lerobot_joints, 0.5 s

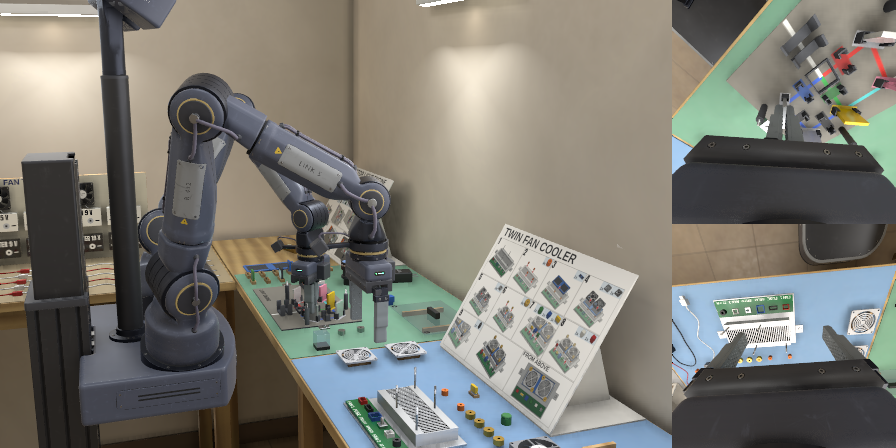R joints -13 6 -35 109 -18 60 -13, 360 -370 161, 0 0 -100, 0 100 0, 110. L joints -5 36 16 116 -43 45 9, 392 101 36, 0 0 -100, 71 71 0, 4. Torso joints 471. Base. Camera -68 -1518 605, 30 93 -21, 95 -31 0
{"right_j1.pos": -13.5, "right_j2.pos": 6.0, "right_j3.pos": -34.6, "right_j4.pos": 108.6, "right_j5.pos": -17.7, "right_j6.pos": 60.4, "right_j7.pos": -12.8, "right_grip.pos": 100, "left_j1.pos": -5.0, "left_j2.pos": 36.4, "left_j3.pos": 16.2, "left_j4.pos": 115.6, "left_j5.pos": -43.0, "left_j6.pos": 44.7, "left_j7.pos": 8.9, "left_grip.pos": 3, "t1.pos": 471.0, "forward.pos": 0.0, "left.pos": 0.0, "turn_left.pos": 0.0}

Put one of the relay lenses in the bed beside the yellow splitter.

{"right_j1.pos": -13.5, "right_j2.pos": 6.0, "right_j3.pos": -34.6, "right_j4.pos": 108.5, "right_j5.pos": -17.7, "right_j6.pos": 60.4, "right_j7.pos": -12.8, "right_grip.pos": 100, "left_j1.pos": -5.0, "left_j2.pos": 36.1, "left_j3.pos": 16.4, "left_j4.pos": 115.6, "left_j5.pos": -42.6, "left_j6.pos": 45.0, "left_j7.pos": 8.7, "left_grip.pos": 17, "t1.pos": 471.0, "forward.pos": 0.1, "left.pos": 0.1, "turn_left.pos": 0.0}
